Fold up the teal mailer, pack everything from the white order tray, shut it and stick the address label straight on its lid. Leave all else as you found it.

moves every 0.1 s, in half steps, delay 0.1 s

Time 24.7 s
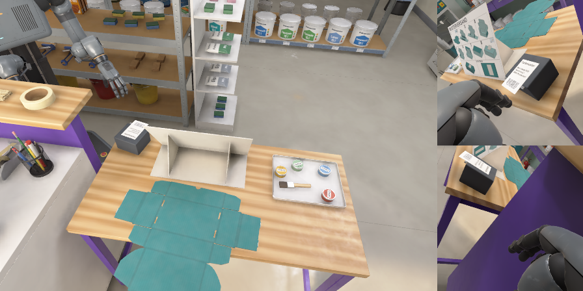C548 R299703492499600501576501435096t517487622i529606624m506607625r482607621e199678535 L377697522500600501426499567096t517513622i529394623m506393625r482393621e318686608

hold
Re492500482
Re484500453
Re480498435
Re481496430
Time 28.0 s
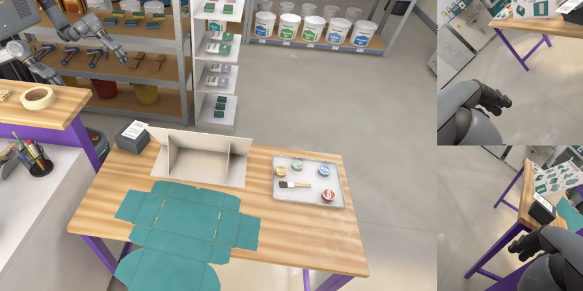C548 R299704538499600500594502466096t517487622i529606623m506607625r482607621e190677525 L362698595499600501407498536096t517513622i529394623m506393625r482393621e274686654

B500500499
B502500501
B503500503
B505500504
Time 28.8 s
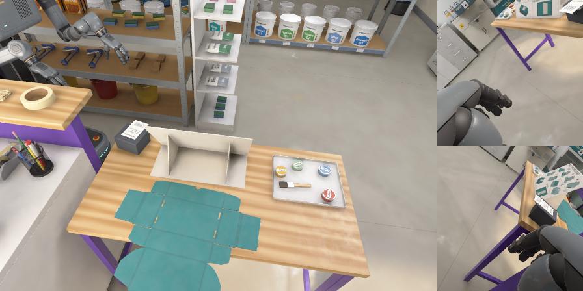C548 R301703539499600500595501468096t517487622i529606623m506607625r482607621e194677524 L363697596499600501406499534096t517513622i529394623m506393625r482393621e276686654

B508500508
B509500508
L500500500 B509500508
B509500508
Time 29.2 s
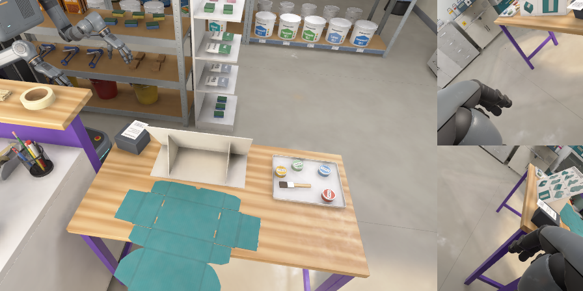C548 R306703539499600500595501470096t517487622i529606623m506607625r482607621e199677522 L367697598499600501405499532096t517513622i529394623m506393625r482393621e278686653

B510500509
B511500510
B511500510
B510500509
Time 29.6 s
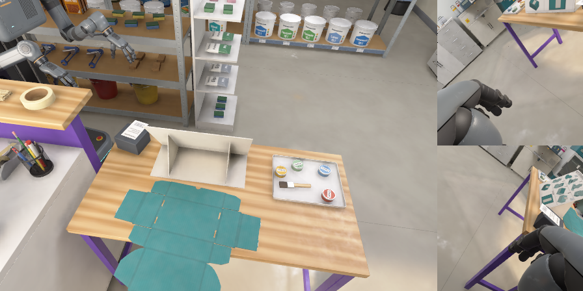C548 R312703540499600500596501472096t517487622i529606623m506607625r482607621e205677519 L371697600499600501404499530096t517513622i529394623m506393625r482393621e281686653

B510500509
B511500509
B511500510
B510500510
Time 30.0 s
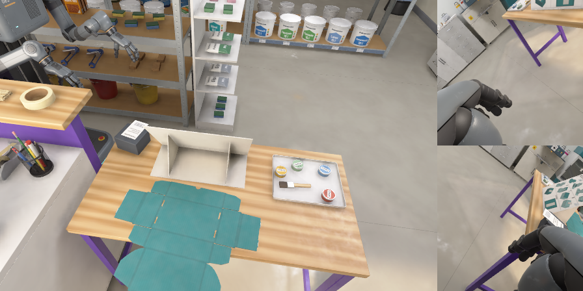C548 R318703540499600500597501475096t517487622i529606623m506607625r482607621e212677517 L375697602499600501404499527096t517513622i529394623m506393625r482393621e284686653

B510500509
B510500508
B509500508
B508500508
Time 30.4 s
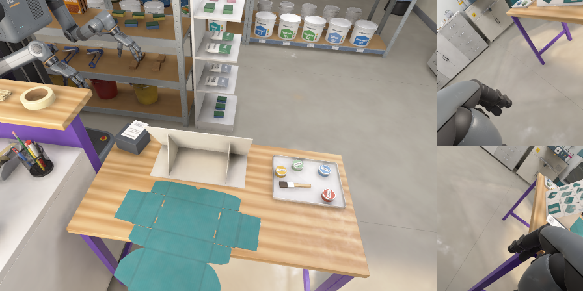C548 R324703541499600500598501478096t517487622i529606623m506607625r482607621e218677515 L379697605499600501403499524096t517513622i529394623m506393625r482393621e286686653

B508500507
B508500507
B507500506
B506500505
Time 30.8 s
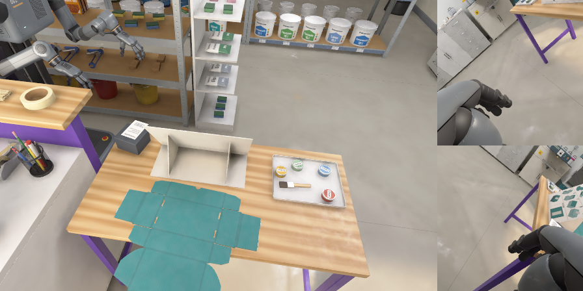C548 R328703542499600500598501480096t517487622i529606623m506607625r482607621e223677514 L382697607499600501402499522096t517513622i529394623m506393625r482393621e288686653

B505500504
B504500504
B504500504
hold
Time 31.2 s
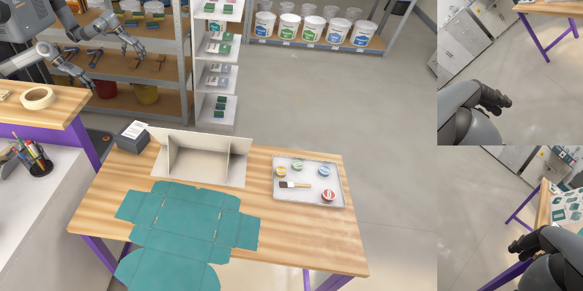C548 R331703543499600500598501481096t517487622i529606623m506607625r482607621e227677513 L384697608499600501402499521096t517513622i529394623m506393625r482393621e290686653

B502500501
hold
hold
hold
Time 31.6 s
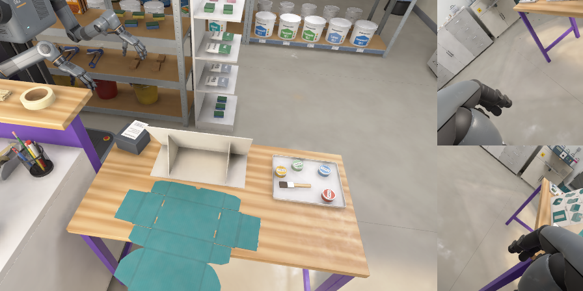C548 R332703543499600500598501482096t517487622i529606623m506607625r482607621e228677513 L385697609499600501402499520096t517513622i529394623m506393625r482393621e290686653

hold
hold
hold
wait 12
R527492493
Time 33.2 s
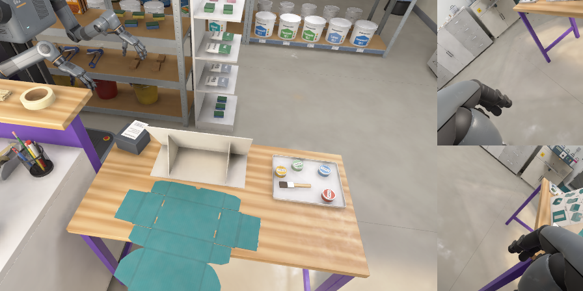C548 R332703543499600500598501482096t517487622i529606623m506607625r482607621e228677513 L385697608499600501402499521096t517513622i529394623m506393625r482393621e290686653

R556484484
R568482480
R570482481
R568480482
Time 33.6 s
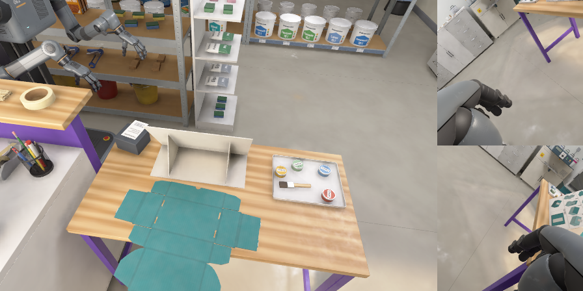C548 R342701540499600500598501482096t517487622i529606623m506607625r482607621e239681513 L385697608499600501402499521096t517513622i529394623m506393625r482393621e290686653

R567480481
R567480481
R570480481
R570480481
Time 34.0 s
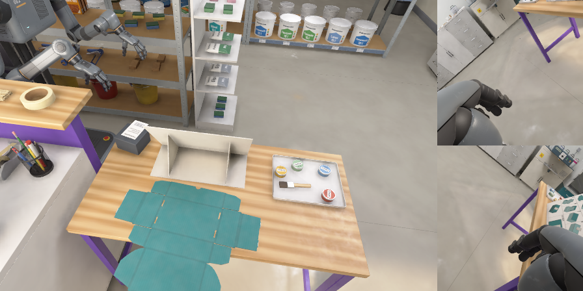C548 R357696536499600500598501482096t517487622i529606623m506607625r482607621e255684513 L384697608499600501402499521096t517513622i529394623m506393625r482393621e290686653

R563480484
R538488490
hold
hold
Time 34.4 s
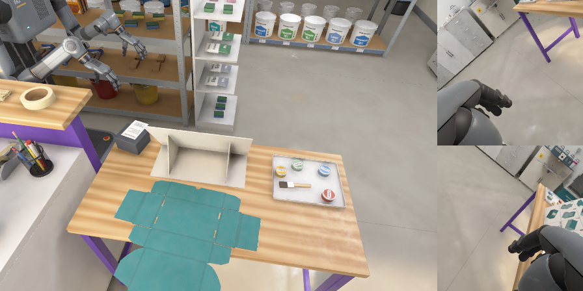C548 R370693533499600500598502482096t517487622i529606623m506607625r482607621e269684513 L385697608499600501402499520096t517513622i529394623m506393625r482393621e290686653

hold
hold
hold
B504500503
